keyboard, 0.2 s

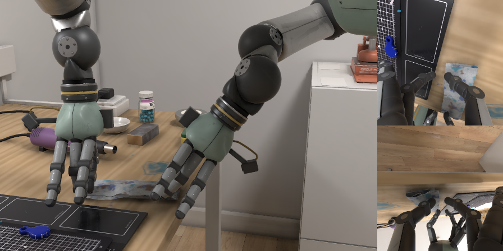R -37 337 709, -63 77 -8, -1 -12 -99, 16, tips 0 -18 145, 23 103 129, 0 16 146, -23 101 131. L -177 336 708, 2 98 -18, 8 17 98, 16, tips 0 17 144, 23 -96 135, 0 -16 146, -23 -102 129. Camera 366, 0 31 95, 100 1 0

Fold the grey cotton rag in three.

R> f2 L> f2 s1 k1 x1
